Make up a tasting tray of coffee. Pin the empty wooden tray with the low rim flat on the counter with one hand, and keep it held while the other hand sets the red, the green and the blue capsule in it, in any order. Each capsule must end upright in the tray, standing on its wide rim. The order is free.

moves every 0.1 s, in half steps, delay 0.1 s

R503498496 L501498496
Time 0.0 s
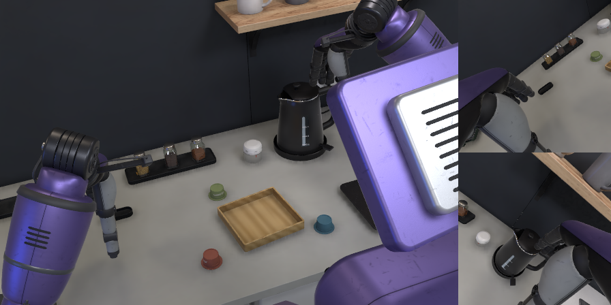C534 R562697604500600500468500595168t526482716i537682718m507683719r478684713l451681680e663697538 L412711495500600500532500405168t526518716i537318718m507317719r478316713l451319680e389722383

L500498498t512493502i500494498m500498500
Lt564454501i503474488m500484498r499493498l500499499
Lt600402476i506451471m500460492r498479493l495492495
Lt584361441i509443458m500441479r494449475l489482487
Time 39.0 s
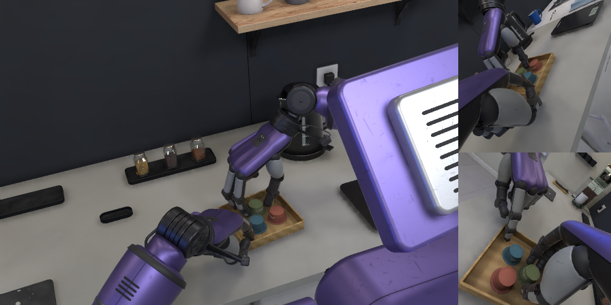C534 R502757556496600500407496464046t526544717i542617720m510616719r483574598l461573590e648692536 L482763501503600509469509405000t557363665i550308713m509430612r482434602l461434596e398743377

R509412494t500502500r500499507l501498505e486464499
R522406490m501502500r500498506l501497509e496462501 Li499507502
R543416486i499500499r500498511l501499504e520472504
R565432478l501500503e544482506
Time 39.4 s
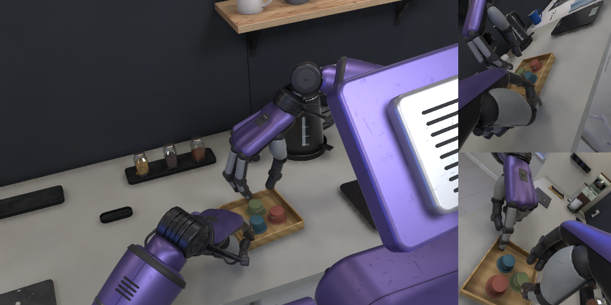C534 R505738555495600501407496464046t526546717i542619720m511618719r483572605l462570597e651682537 L482763501503600509469509405000t557363665i550308712m509430612r482434602l461434596e398743377

R583452473498498500500i500499500r500499508l501500503e564496506
R591466471e568502505
R593478471l500500503e571508501
R591484473r500500501l500500503e561512499
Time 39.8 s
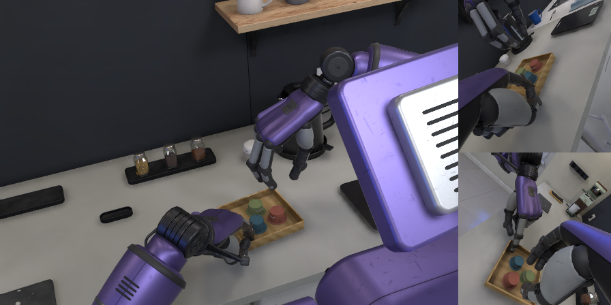C534 R524728549494600502407495464046t526546717i542618720m511618719r483570615l462570600e670677539 L482763501503600508469509405000t557363665i550308712m509430612r482434602l461434596e398743377

R580486477e549510497
R563488481l501499502
R532492490
R509500496l501499501
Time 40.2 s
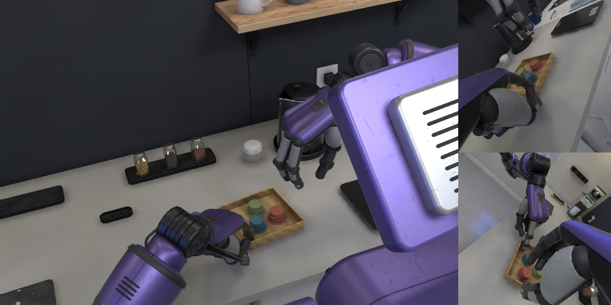C534 R539725544493600502407494464045t526546717i542618720m511618719r483570615l462569603e688677538 L482763501503600508469509405000t557363665i550308712m509430612r482434602l461434596e398743377

hold
Li499507503
hold
hold
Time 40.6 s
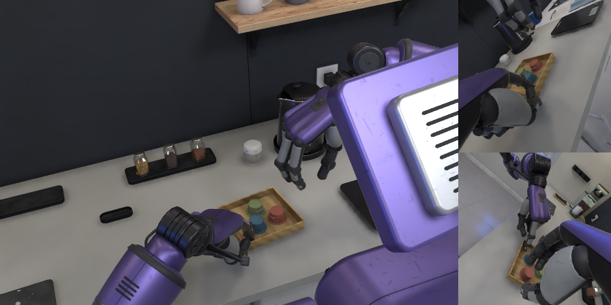C534 R540725544495600500407496463045t526546717i542618720m511618719r483570616l463569604e687677538 L482763501503600509469509405000t557363665i550308712m509430612r482434602l461434596e398743377

hold
R502498500
hold
hold
hold
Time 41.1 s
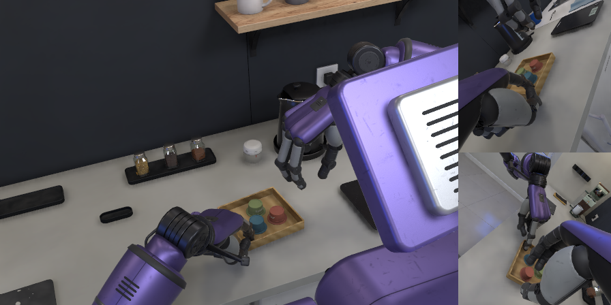C534 R540725544496600500407496463045t526546717i542618720m511618719r483570616l463569604e687677538 L482763501503600509469509405000t557363665i550308713m509430612r482434602l461434596e398743377

Rt500495500i500505500m500505500 L499484496
Rt500487500i500513500m500513500 L497454495i500507502
Rt500480500i500520500m500520500 L495426493
Rt500476500i500524500m500524500 L492410486i501495498
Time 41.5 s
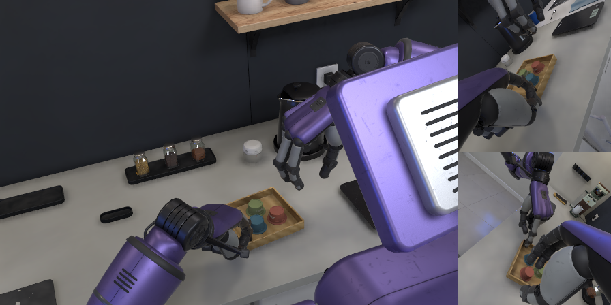C534 R540725545496600500407496463064t526537718i542627720m511627719r483570616l463569604e687677538 L481757500502600506470506405000t557363665i550315715m509430612r482434602l461434596e398741381

R501498496t500474500i500525500m500525500 L481410472i500493498
Rt500475500i500525500m500525500 L467420459
Rt500474500i500525499m500525500 L457436447i500498499
Rt501481501i500525499m500525500 L452450440
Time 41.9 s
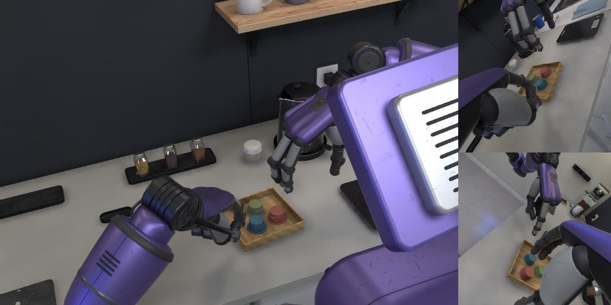C534 R540725544496600500407496463130t526504718i542661720m511661719r483570616l463569604e687677538 L476739493500600506469506405000t557363665i550308713m509430612r482434602l461434596e393732384

Rt501487500i500518499m500518500 L456466445
Rt500490498 L464478456
Rt500493498 L479490474
hold
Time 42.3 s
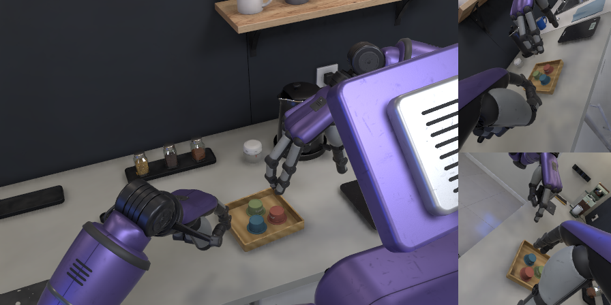C534 R540725544496600500407496463168t527484717i542682719m512683719r483570616l463569604e687677538 L468733483501600506469506405000t557363665i550308712m509430612r482434602l461434596e387723368

L500498498
hold
hold
hold
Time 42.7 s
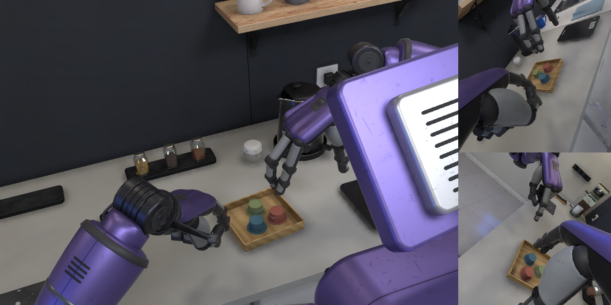C534 R540725544496600500407496463168t527481716i542682719m512683719r483570616l463569604e687677538 L467732482501600504469504405000t557363665i550308712m509430612r482434602l461434596e387722368

R501498496 L499498496
R501498496
L499498496
hold
hold
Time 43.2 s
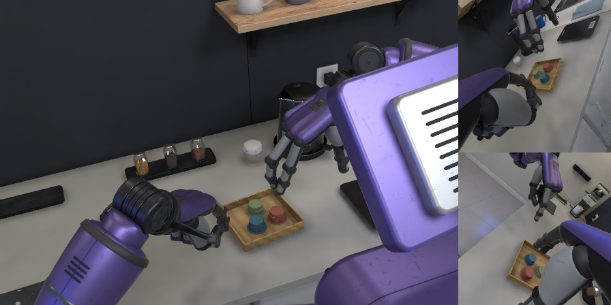C534 R540725544496600500407496463168t527481716i542682719m512683719r483570616l463569604e687677538 L467732482500600504469504405000t557363665i550308712m509430612r482434602l461434596e387722368

hold
hold
L501498496
hold
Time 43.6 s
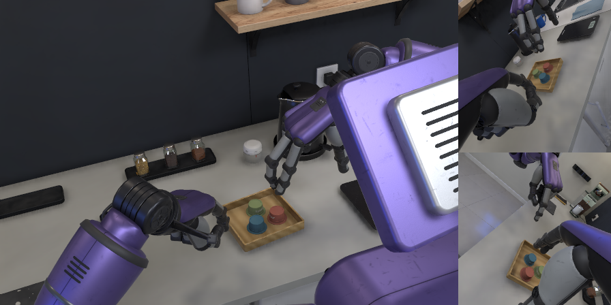C534 R540725544496600500407496463168t527481716i542682719m512683719r483570616l463569604e687677538 L467732482500600504469504405000t557363665i550308712m509430612r482434602l461434596e387722368

hold
hold
hold
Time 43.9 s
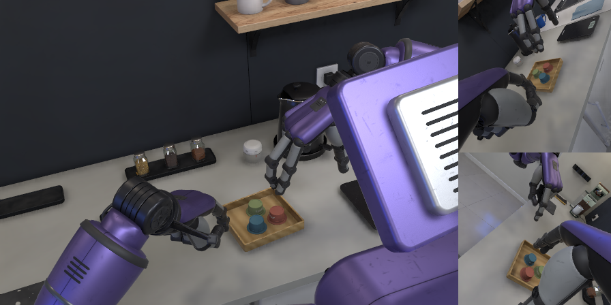C534 R540725544496600500407496463168t527481716i542682719m512683719r483570616l463569604e687677538 L467732482500600504469504405000t557363665i550308712m509430612r482434602l461434596e387722368

hold
hold
hold
hold
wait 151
done
